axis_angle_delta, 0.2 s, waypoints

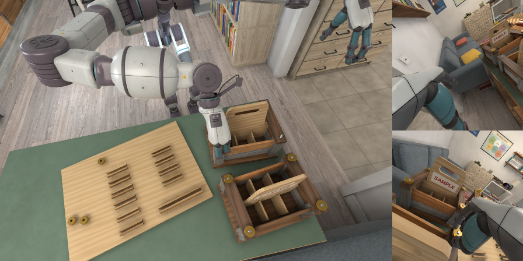R 828 -22 910, 1 1 -100, 97 -22 1, 17, tips 20 39 153, 34 75 154, 8 77 154. L 680 498 1045, 0 1 -100, -100 -1 0, 119, tips 21 14 152, 30 -130 154, 6 -130 154. Camera 1088 -155 1523, -49 11 -86, 34 94 -7

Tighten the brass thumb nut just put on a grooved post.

right position: -0.1 0.1 0.1; rotation: -0.05 0.03 -1.00 12.5; gripper: 0.1; thumb: 0.7 3.2 -1.2; index: -0.3 -1.5 -0.6; middle: -0.1 -1.7 -0.8
left position: 0.0 0.0 0.0; rotation: -0.72 -0.60 -0.35 0.1
